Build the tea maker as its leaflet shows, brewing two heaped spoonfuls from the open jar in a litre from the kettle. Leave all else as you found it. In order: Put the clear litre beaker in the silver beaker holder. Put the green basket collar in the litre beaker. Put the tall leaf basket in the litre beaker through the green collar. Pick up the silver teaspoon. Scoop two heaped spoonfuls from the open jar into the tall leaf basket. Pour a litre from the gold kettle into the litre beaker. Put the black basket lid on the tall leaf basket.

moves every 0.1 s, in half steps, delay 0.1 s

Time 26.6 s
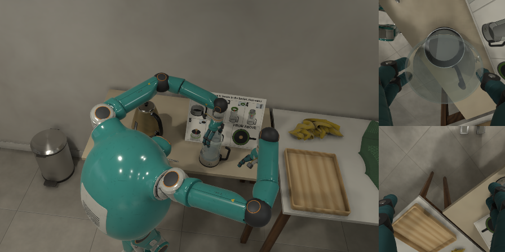C545 R594778461500600500429500570126t500425646i512574647m488574647e576732389 L558818542498600499564502577094t500559646i512447646m488448647e489750566

hold
L499498498
hold
hold
hold
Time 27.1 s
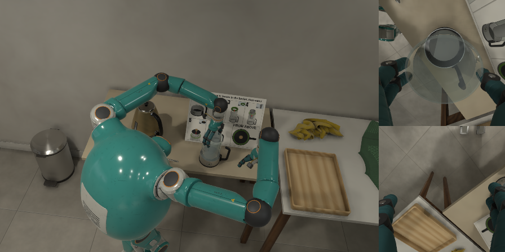C545 R594778461500600500429500570126t500425646i512574647m488574647e576732389 L558817541498600499564502577094t500559646i512447646m488448647e489750566

L500500500t500481501i500516500m500515500
Lt500492501i500507500m500507500
Lt500501500i500499500m500499500
L497500500t500502500i500498500m500498500
Lt500502500i500497500m500497500
L500500500t500503500i500496500m500496500
Lt500507500i500490500m500490500
Lt500513499i500486500m500485500
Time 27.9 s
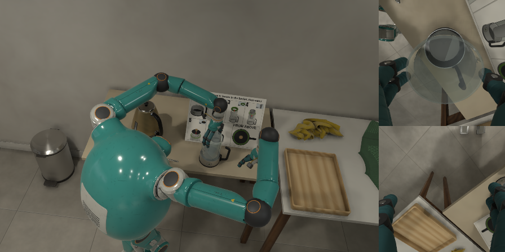C545 R594778461500600500429500570126t500425646i512574647m488574647e576732389 L558817541498600499564502577103t500564645i512444646m488444647e489750566

L500500500t500507500i500487500m500486500
Lt500503500
hold
hold
hold
hold
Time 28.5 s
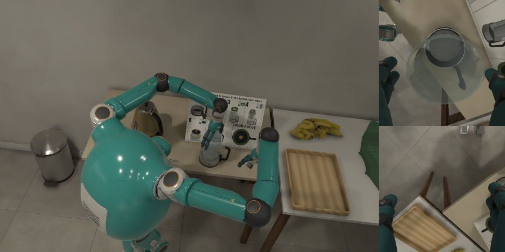C545 R594778461500600500429500570126t500425646i512574647m488574647e576732389 L558818541498600499564502577126t500572645i512429646m488429647e489750566

hold
L501490502
L501474502
L500462503
L498456501
L500456500
L503460498
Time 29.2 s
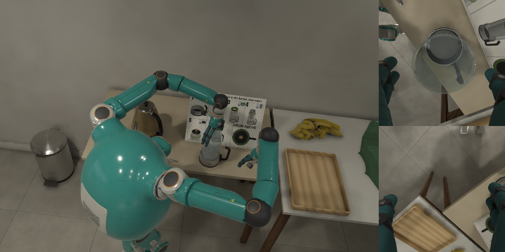C545 R594778461500600500429500570126t500425646i512574647m488574647e576732389 L558810542498600499564502577126t500572645i512429646m488429647e488746566

L503476498
hold
hold
L485496510t500501500i500499500m500499500
L470490523t500503500i500497500m500497500
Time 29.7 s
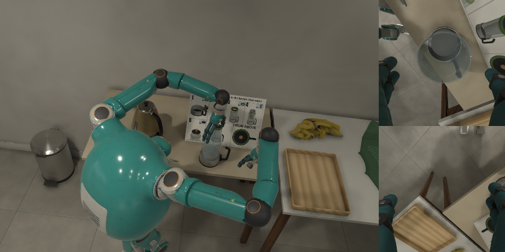C545 R594778461500600500429500570126t500425646i512574647m488574647e576732389 L558805541498600499564502577126t500572645i512429646m488429647e488744565

L451486539
L438484551
L429478559
L424476563500502500500
L420478568500504500500
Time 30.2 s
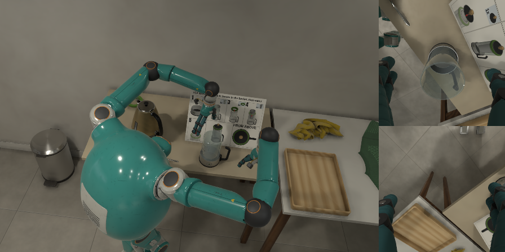C545 R594778461500600500429500570126t500425646i512574647m488574647e576732389 L545801552498600499564501577126t500576645i512426646m488426647e475740576

L419482573498506501500
L422484574498510501500
L424486573500512500500
L427486570500514500500
L427488570500516500500
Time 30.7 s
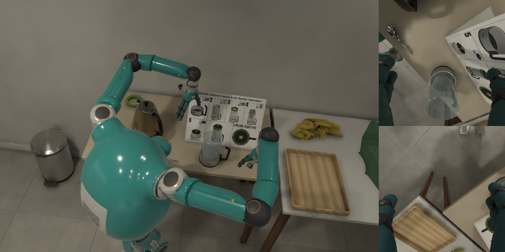C545 R594778461500600500429500570126t500425646i512574647m488574647e576732389 L524796572499600499569501572126t500576645i512426646m488426647e451739587

L428492572501516502500
L432496574500518500500e427498507
L431498575500518500500
L429502574502518499500
L431506575502518499500
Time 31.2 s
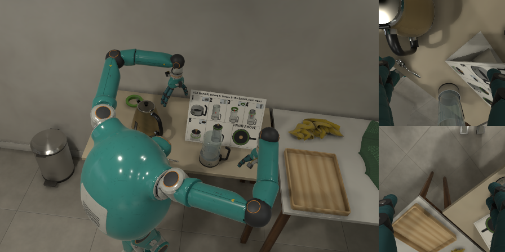C545 R594778461500600500429500570126t500425646i512574647m488574647e576732389 L504794591500600499580501560126t500576645i512426646m488426647e430739591

L430510578500518500500
L430514581500512500500
L430522581500508500500
L429530576
L428538572
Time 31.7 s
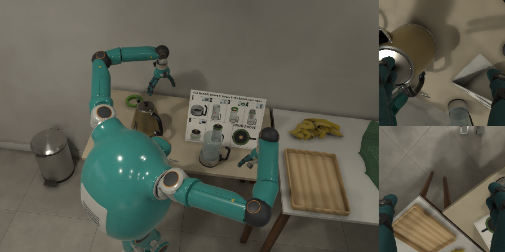C545 R594778461500600500429500570126t500425646i512574647m488574647e576732389 L485797612500600499587500549126t500576645i512426646m488426647e414742590

L431546565e463508492
L434552559
L435558553
L432566550
L431570548
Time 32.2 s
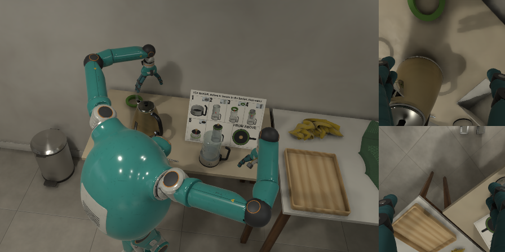C545 R594778460500600500429500570126t500425646i512574647m488574647e576732389 L467810630500600499587500549126t500576645i512426646m488426647e405746588

L436572547
L440574547
L446574548
L452570543
L459562536
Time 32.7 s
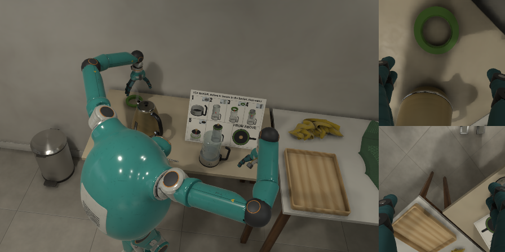C545 R594778461500600500429500570126t500425646i512574647m488574647e576732389 L450830643500600499587500549126t500576645i512426646m488426647e402753589

L469546526503500500500
L478532518
L487516509
hold
hold
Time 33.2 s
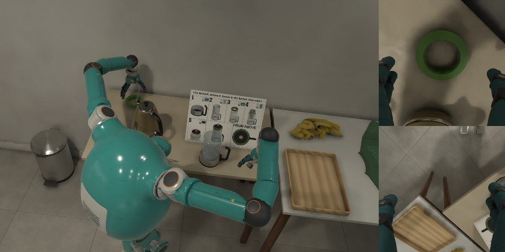C545 R594778461500600500429500570126t500425646i512574647m488574647e576732389 L442841649500600500587500549126t500576645i512426646m488426647e403759590

L502518496
L501536494
L501544494
L502538496
L502536496
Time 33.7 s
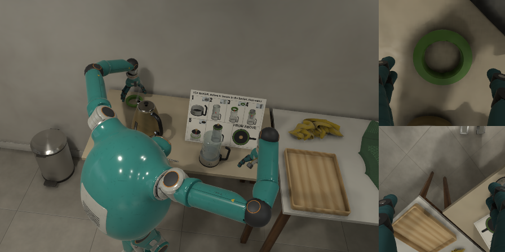C545 R594778461500600500429500570126t500425646i512574647m488574647e576732389 L442847648500600500587500549126t500576645i512426646m488426647e404762590

L500534497
L500532500
L500528500
L500516500
hold
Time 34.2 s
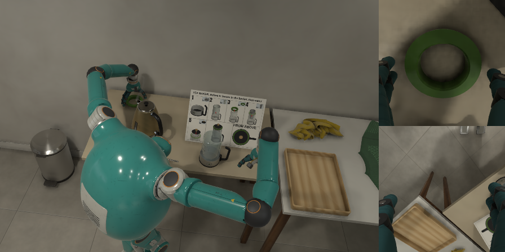C545 R594778461500600500429500570126t500425646i512574647m488574647e576732389 L442856648500600500587500549126t500576645i512426646m488426647e406766591

hold
Lt500495500i500505500m500504500
Lt500487500i500513500m500512500
Lt500487500m500512500
Lt500489500i500511500m500511500
Lt500493500i500510500m500511500
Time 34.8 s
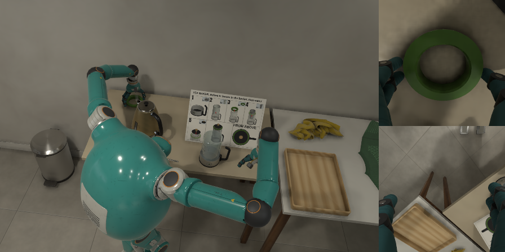C545 R594778461500600500429500570126t500425646i512574647m488574647e576732389 L442857648500600500587500549108t500563645i512438647m488437647e406766591

Lt500495500i500505500m500504500
Lt500505500i500501500m500499500
Lt500500502i500502501m500500501
Lt500494502i500506501m500505501
Lt500490502i500509501m500509501
Li500509501
Lt500489501i500512501m500510500
L500494500
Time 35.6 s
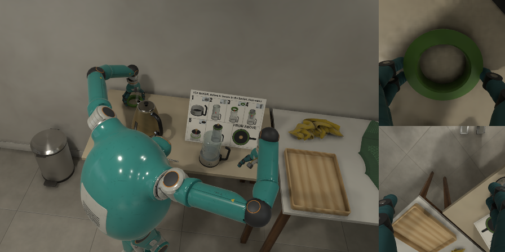C545 R594778461500600500429500570126t500425646i512574647m488574647e576732389 L442857648500600500587500549101t500562646i512443647m488444647e406766591

L501486502t500488501
L500474503m500508500
L500466503e497476500
L500460503
L502462503
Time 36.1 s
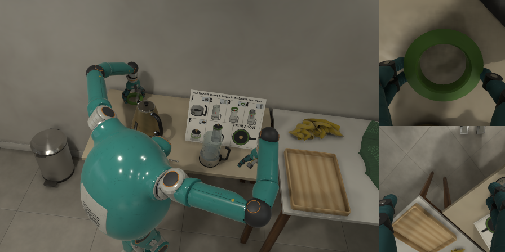C545 R594778461500600500429500570126t500425646i512574647m488574647e576732389 L442851648500600500587500549101t500562646i512443647m488444647e405763591

L501476502
hold
hold
hold
L513490494501500502500
L529476485
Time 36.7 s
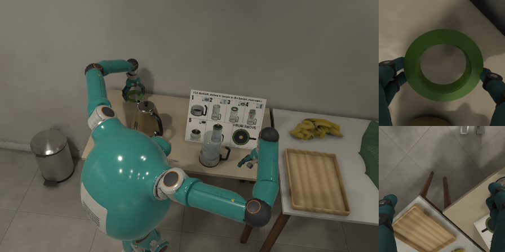C545 R594778461500600500429500570126t500425646i512574647m488574647e576732389 L442847648500600500587500549101t500562646i512443647m488444647e404760590

L543458477
L554446472500502500500
L560438468
L566434466500502500500
L574430466500502500500
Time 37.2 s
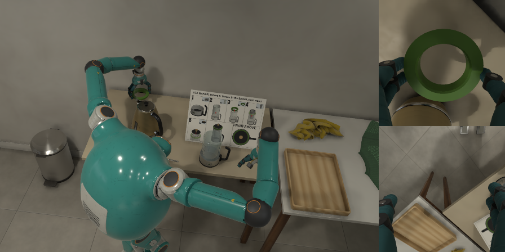C545 R594778461500600500429500570126t500425646i512574647m488574647e576732389 L454835642499600501588500548101t500562646i512443647m488444647e405755590

L577430463500504500500
L575432460
L571432458500504500500
L571434451500506500500
L569436445500508500500e536472502
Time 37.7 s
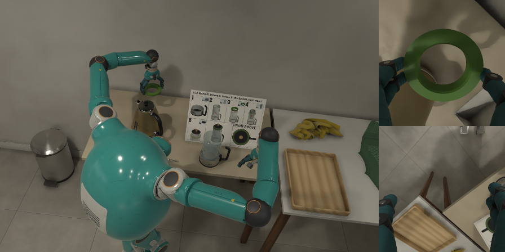C545 R594778461500600500429500570126t500425646i512574647m488574647e576732389 L474817632499600501589500546101t500562646i512443647m488444647e412749591

L570442439500510500500e537472501
L566448437501510502500
L561454430501510502500
L558456426501510502500
L555460418500512500500
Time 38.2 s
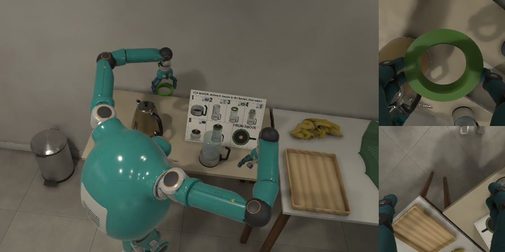C545 R594778461500600500429500570126t500425646i512574647m488574647e576733389 L492801615499600503593500538101t500562646i512443647m488444647e421743591

L554468413500512500500
L557476414501510502500
L563484415501508502500e560484492
L571494416500506500500e571486490
L576500420500504500500
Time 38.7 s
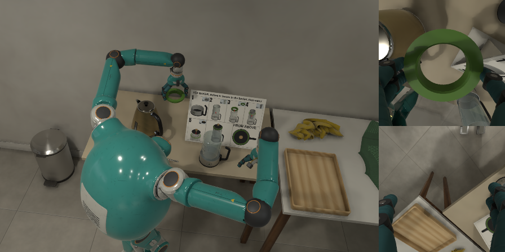C545 R594778461500600500429500570126t500425646i512574647m488574647e576732389 L507794593498600504596501529101t500562646i512443647m488444647e434739590

L576510420
L577506422499502498500
L574508421
L573510422
L574514424
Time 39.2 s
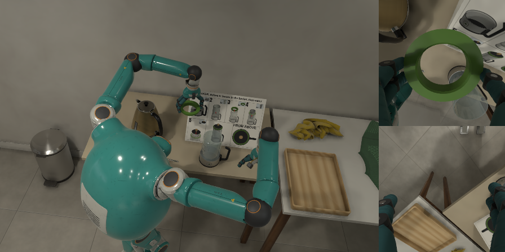C545 R594778461500600500429500570126t500425646i512574647m488574647e576732389 L528795571498600504596501526101t500562646i512443647m488444647e456739585

L575518426i500510500m500509501
L573522427
L572524428502500499500
L567524436
L562522445
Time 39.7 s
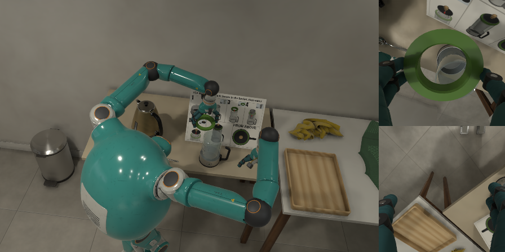C545 R594778461500600500429500570126t500425646i512574647m488574647e576732389 L548800551498600504596501527101t500562646i512443646m488444647e479741574

L546518461
L531514474
L514508488
L502502496
hold
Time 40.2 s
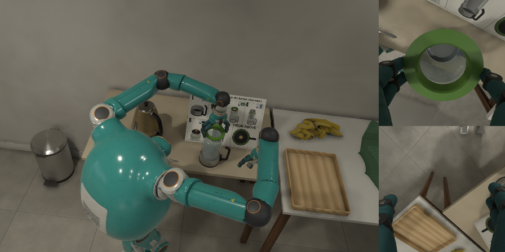C545 R594778461500600500429500570126t500425646i512574647m488574647e576732389 L559805541498600505596501527101t500562646i512443646m488444647e490745564

hold
L500510500499500498500
L500522500497500500500
L498526504497500500500
L498522504
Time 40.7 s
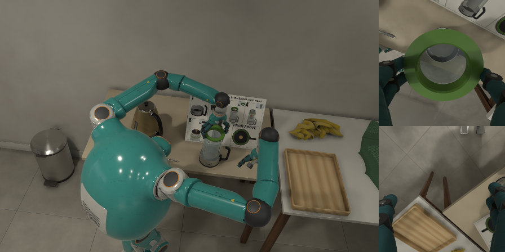C545 R594778460500600500429500570126t500425646i512574647m488574647e576732389 L559807541499600504596500527101t500562646i512443646m488444647e489746565

L498512501499500498500
hold
L500500500
hold
hold
L497504500
